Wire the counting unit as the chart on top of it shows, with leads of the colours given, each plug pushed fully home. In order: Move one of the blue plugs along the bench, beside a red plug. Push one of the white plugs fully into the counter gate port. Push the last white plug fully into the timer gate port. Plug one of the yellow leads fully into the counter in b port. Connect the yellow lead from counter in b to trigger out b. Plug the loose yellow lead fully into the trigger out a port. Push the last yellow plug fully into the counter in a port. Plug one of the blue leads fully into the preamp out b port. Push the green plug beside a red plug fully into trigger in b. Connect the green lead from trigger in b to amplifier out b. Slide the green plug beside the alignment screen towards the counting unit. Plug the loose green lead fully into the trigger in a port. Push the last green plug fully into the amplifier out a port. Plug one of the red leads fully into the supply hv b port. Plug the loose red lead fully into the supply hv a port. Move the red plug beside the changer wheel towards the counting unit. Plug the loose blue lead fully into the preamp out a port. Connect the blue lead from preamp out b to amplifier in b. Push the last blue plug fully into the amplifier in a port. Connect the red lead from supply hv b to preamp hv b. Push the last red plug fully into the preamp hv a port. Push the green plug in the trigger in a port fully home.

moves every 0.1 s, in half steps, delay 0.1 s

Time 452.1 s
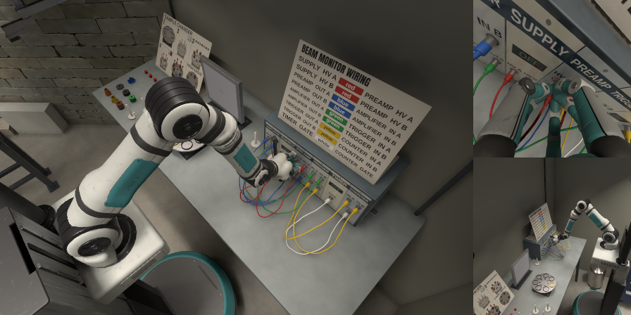C556 R536726396561557555550525417011t500487644i512496643m506509643r495516645l486491644e465596344

R494504493524500474500i511497503r490507502l487500502
R496506493524500474500r492504501
R496510493523500477500r497501500l497501500
R494512493513500486500l500501500
R494512493505500495500r501499500l502500500
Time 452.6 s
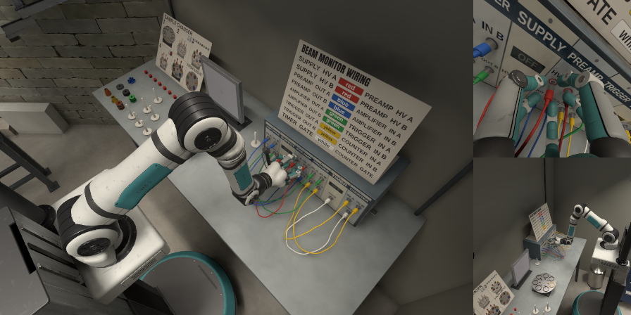C556 R536726395570532563556530423038t500474647i525492647m515521647r483522646l473491646e472607345

R495506495501500498500
R497502497l501500500
hold
Rt500502500i498501500m499498500r501499500l501501500
Rt500505500i495502500m497496500r503496500l504502500
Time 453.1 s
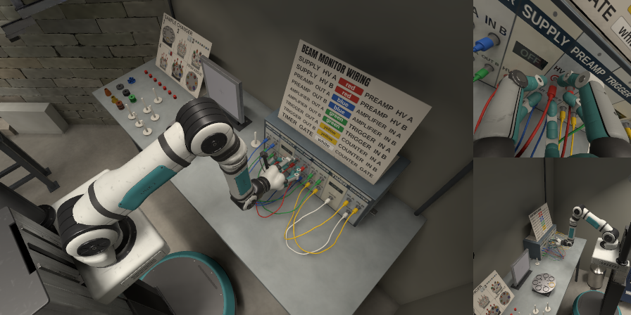C556 R535728395571529564557530423037t500474647i525492647m516522647r484522646l475492646e474610346

Rt500505500
Rt500505500i495501500m497496500r503496500l504501500
Rt500505500i494501500m497495500r503496500l505501500
Rt500505500i495501500m497495500r503496500
Rt500505500i494502500m497495500r503496500l505501500
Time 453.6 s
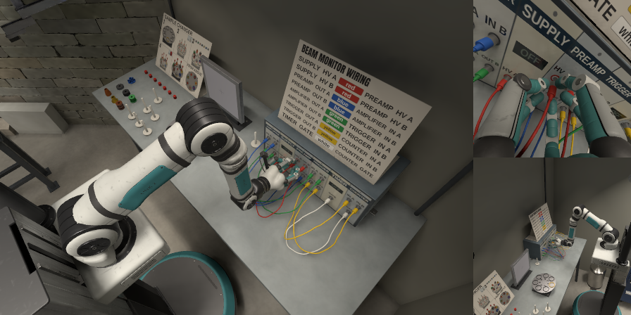C556 R535728395571529564557530423025t500480647i519494647m512517647r487517647l479493647e474610346

Rt500505500i494502500m496495500r503496500l505502500
Rt500505500i494502500m496495500r503496500l505502500
Rt500505500i494502500m496495500r503496500l505502500
Rt500500499i499501499m496495499r503496500l505502500
Rt500502499i496501498m498497498r501498499l502501499
